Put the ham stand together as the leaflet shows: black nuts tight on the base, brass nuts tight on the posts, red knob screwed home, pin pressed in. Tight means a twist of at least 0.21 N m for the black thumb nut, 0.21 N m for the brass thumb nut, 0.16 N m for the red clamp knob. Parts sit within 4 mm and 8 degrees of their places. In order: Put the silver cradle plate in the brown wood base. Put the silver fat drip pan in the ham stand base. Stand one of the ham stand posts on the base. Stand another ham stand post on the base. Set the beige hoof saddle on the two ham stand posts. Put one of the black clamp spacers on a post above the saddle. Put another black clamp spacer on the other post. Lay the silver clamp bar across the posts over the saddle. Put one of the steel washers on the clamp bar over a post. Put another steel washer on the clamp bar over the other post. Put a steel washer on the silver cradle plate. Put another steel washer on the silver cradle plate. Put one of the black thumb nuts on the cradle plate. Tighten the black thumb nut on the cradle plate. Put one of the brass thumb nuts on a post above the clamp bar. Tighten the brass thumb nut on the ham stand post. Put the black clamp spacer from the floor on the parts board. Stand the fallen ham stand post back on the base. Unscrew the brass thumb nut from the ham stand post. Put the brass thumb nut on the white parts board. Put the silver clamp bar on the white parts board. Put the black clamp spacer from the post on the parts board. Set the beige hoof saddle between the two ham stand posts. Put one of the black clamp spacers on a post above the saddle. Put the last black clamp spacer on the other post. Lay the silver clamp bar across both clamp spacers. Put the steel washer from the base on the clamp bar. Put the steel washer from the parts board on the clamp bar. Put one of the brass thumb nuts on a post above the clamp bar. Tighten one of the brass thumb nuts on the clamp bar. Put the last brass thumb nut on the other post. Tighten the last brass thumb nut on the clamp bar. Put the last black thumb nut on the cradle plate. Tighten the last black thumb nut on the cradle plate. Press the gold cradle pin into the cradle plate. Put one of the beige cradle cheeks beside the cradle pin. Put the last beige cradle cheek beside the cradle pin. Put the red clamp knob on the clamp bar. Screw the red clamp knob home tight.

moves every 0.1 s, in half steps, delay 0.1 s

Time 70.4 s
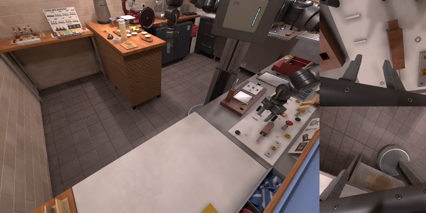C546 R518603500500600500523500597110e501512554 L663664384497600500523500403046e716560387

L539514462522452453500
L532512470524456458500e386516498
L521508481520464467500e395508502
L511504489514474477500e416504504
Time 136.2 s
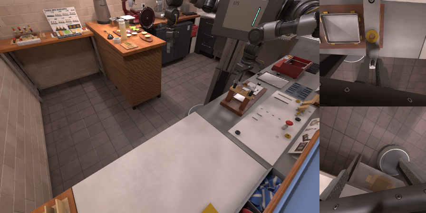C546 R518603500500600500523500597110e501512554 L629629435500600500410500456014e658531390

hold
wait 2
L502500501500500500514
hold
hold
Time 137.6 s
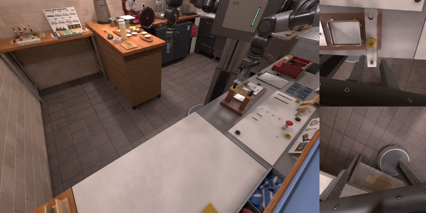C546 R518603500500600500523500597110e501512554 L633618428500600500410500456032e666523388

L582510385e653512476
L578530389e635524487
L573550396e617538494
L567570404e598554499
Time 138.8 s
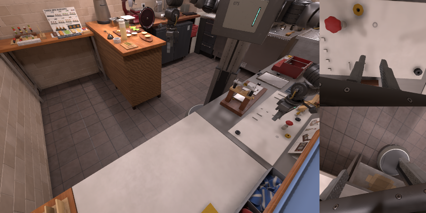C546 R518603500500600500523500597110e501512554 L673656373500600501410501456032e718547385

L543584431
L531572450e489552506
L513554473e491542507
L503534493e490526503
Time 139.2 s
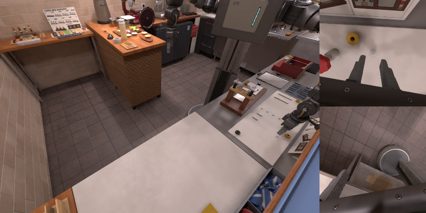C546 R518603500500600500523500597110e501512554 L681671361500600501410501456032e717557386

L496516498
hold
hold
hold
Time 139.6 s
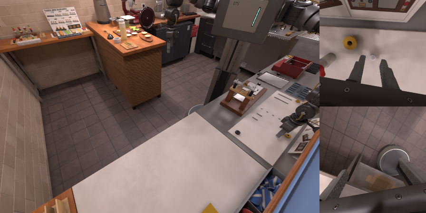C546 R518603500500600500523500597110e501512554 L681674360500600500410500456032e715560386

hold
hold
hold
L497500501
hold
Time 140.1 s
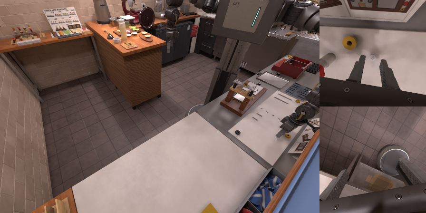C546 R518603500500600500523500597110e501512554 L681674360500600500410500456032e715560386

hold
hold
hold
L502504501
L502508501500498500500
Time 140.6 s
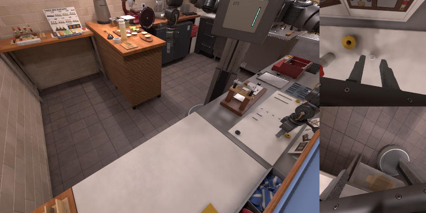C546 R518603500500600500523500597110e501512554 L681674360500600500410500456032e715560386

L502512501
L500512500
L501512503
L501512503
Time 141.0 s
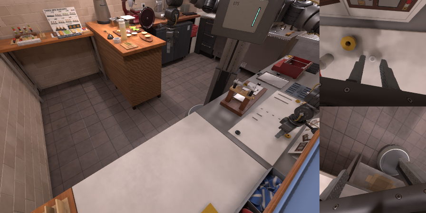C546 R518603500500600500523500597110e501512554 L681676360500600500411500455032e715561387

L502514501
L500512500
L500510500
L500508500
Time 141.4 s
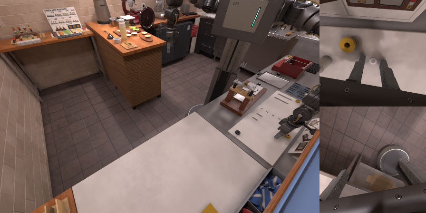C546 R518603500500600500523500597110e501512554 L681679360500600500411500455032e714563387

L500508500
L500506500
L500500500
hold
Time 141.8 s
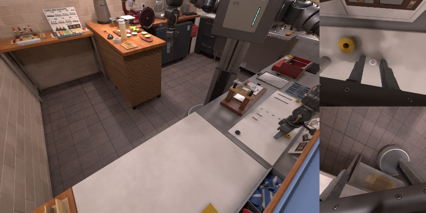C546 R518603500500600500523500597110e501512554 L681680360500600500411500455031e713564387

hold
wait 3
L500500500500500500468
hold
hold
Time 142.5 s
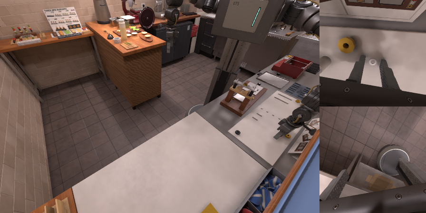C546 R518603500500600500523500597110e501512554 L681680360500600500411500455032e713564387

hold
hold
hold
hold
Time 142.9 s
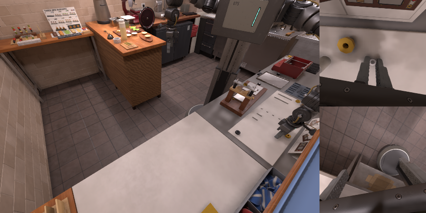C546 R518603500500600500523500597110e501512554 L681680360500600500411500455014e713564387

hold
L502482501
L500462504
L489436515
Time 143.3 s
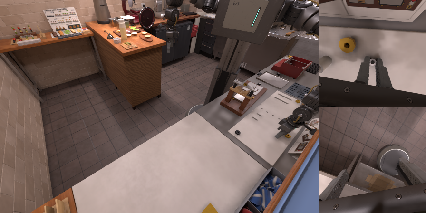C546 R518603500500600500523500597110e501512554 L682678360500600500411500455014e714563387

L480420533
L467412549
L459412563
L454416570
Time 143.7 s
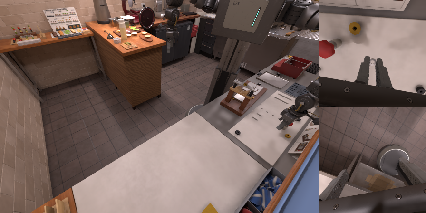C546 R518603500500600500523500597110e501512554 L677663367500600499411499455014e720555387

L453418572e500458496
L455418572e490458494
L455420572e480458492
L452420573
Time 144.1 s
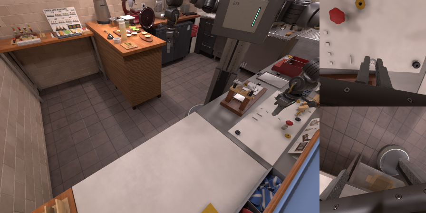C546 R518603500500600500523500597110e501512554 L668646381500600499411499455014e721547386

L452420575
L449418576
L451422577e439446490
L448426578e423434492
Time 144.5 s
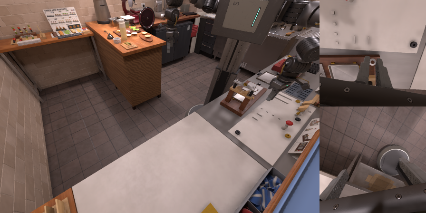C546 R518603500500600500523500597110e501512554 L659631395500600499411499455014e715539384

L449434581e415432495
L446454584e402438501
L449476581e399456504
L463504558e421484502
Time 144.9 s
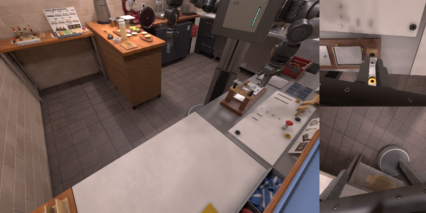C546 R518603500500600500523500597110e501512554 L649620411500600499411499455014e699527383

L481520531
L495522511
hold
hold
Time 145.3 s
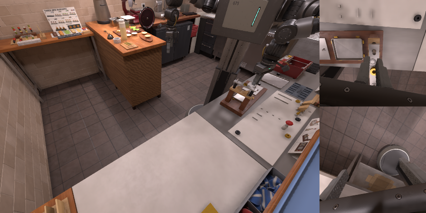C546 R518603500500600500523500597110e501512554 L645622417500600500411500455014e688526383

hold
hold
hold
L502502490
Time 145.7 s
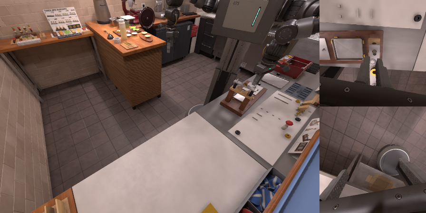C546 R518603500500600500523500597110e501512554 L645622417500600500411500455013e688526383

L508506480
L509508478
L506510485
L502506494
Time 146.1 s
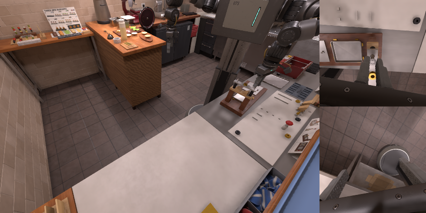C546 R518603500500600500523500597110e501512554 L646623413500600500411500455014e691527383

hold
hold
hold
hold
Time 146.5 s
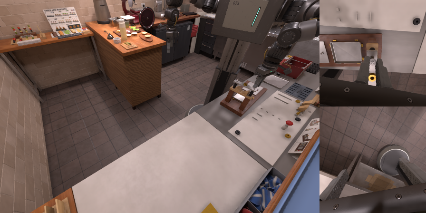C546 R518603500500600500523500597110e501512554 L646624413500600500411500455013e691528383

hold
L500504500
L499506502
L501506503
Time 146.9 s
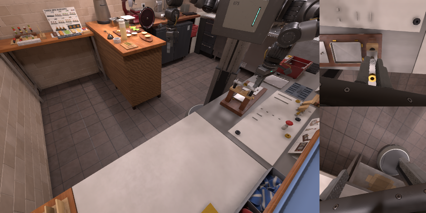C546 R518603500500600500523500597110e501512554 L646624413500600500411500455014e691528383

L502506501
L502508501
L500510500
L500512500
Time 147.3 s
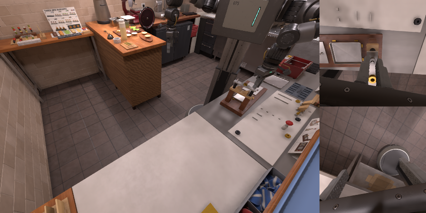C546 R518603500500600500523500597110e501512554 L646625413500600500411500455014e691529383

L500512500
L500512500
L500510500
L502508501
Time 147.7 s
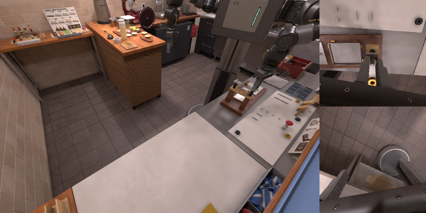C546 R518603500500600500523500597110e501512554 L646628413500600500411500455014e690531383

L502506501
L500506500
L500506500
L500500500
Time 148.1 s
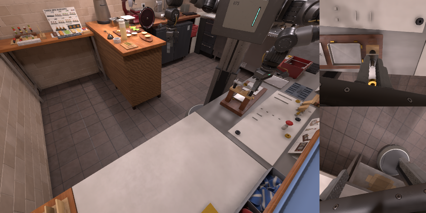C546 R518603500500600500523500597110e501512554 L646629413500600500411500455014e690532382

hold
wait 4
L500500500500500500514
hold
hold
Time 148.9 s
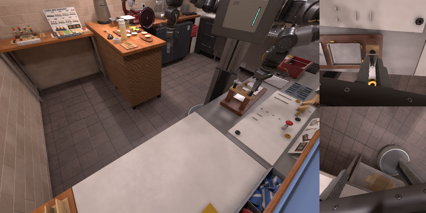C546 R518603500500600500523500597110e501512554 L646629413500600500411500455016e690532382

hold
hold
L500490500
L500474500
L500452500
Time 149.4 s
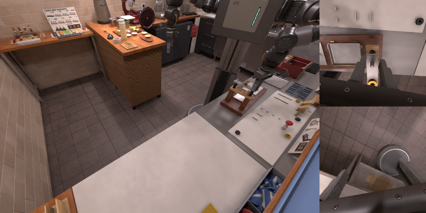C546 R518603500500600500523500597110e501512554 L646629413500600500411500455028e690532382

L501432503
L501432503
L502446501
L500468500
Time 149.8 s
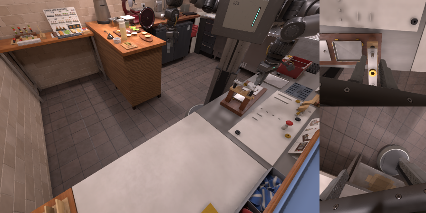C546 R518603500500600500523500597110e501512554 L646617413500600500411500455028e693523384

L501486498
hold
hold
hold
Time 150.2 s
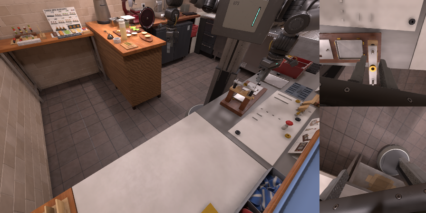C546 R518603500500600500523500597110e501512554 L646613413500600500411500455028e694520384

B499500501
B491500506
B478500514
B463499524
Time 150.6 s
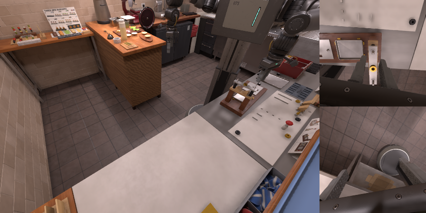C546 R519603500500600500522500597110e502512554 L647613414500600500411500455028e695520385

L510496508497500501500 B451499533
R513492510 L514494512 B443498538
B439498539
L501498503 B438498540
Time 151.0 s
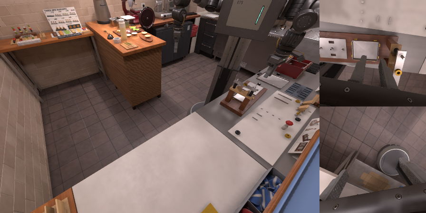C546 R533603504500600500514500599110e511512556 L668613429500600500415500447028e717520404

B444498536
B453498531
B465499522
L496502494 B479500511
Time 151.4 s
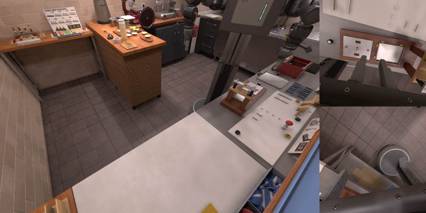C546 R551603511500600500503500600110e523512559 L693613451500600499421499438028e745520431

R495504496 L494502493
hold
hold
hold
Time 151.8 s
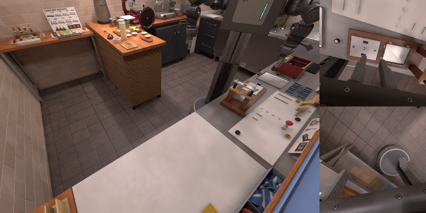C546 R554603513500600500501500600110e525512562 L698613456500600499423499437028e749520437

hold
hold
L514504493500492500504
L523514477500484500500
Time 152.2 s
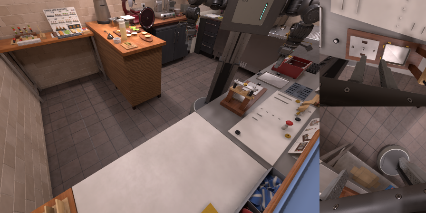C546 R554603513500600500502500600110e525512561 L697613456500600499422500437028e749520437

L539534458500472500500
L554550447500464500500
L566562439500458500500
L571566438499454502500
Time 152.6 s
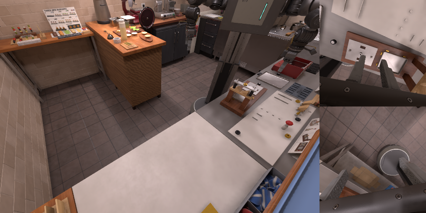C546 R553604512500600500502500600110e525512562 L704619449501600500434500425032e758526438

L571568438499454502500e563544521
L570570436500452500500
L566570434498454499500
L566570434498454499500
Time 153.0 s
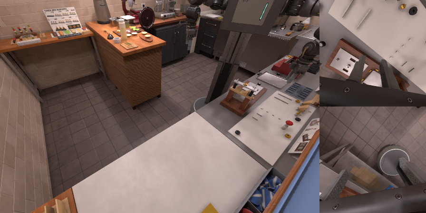C546 R554603513500600500502500600110e525512562 L718632437500600500460500408032e771535442

L568572435498454499500
L570570436499454502500
L570570436499454502500
L567570437497454501500e505534504
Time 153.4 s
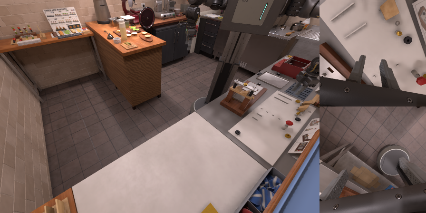C546 R553603512500600500502500600110e525512562 L731646424500600500490500401032e777543445

L565572436498454499500
L562574439498456499500
L555576445500460500500
L544576456500468500500
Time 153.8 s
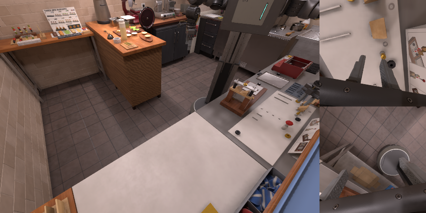C546 R554603512500600500502500600110e525512562 L744660412500600500520500402032e776550445

L524562473497482501500
L508548490
L498524499
L497508501500500500500
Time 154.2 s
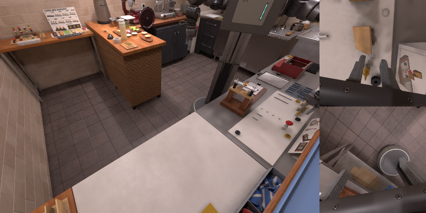C546 R554603512500600500502500600110e525512562 L751673406500600500535500406032e772559445

hold
hold
hold
L499504502
